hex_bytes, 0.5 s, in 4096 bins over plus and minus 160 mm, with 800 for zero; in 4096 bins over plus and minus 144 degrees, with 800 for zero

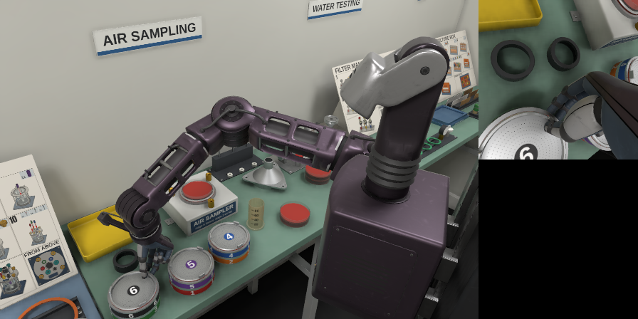R -199 658 549, -17 90 -40, 34 44 83, 7, tips 13 29 105, 20 49 105, 6 49 105, -8 33 50, -18 33 45. Base. Camera 1487, 1 54 84, 100 -1 0

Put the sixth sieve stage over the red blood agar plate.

8598805488027D47A8FFF80080080080080080080080080080280B7EB7FC80D7F4800800800
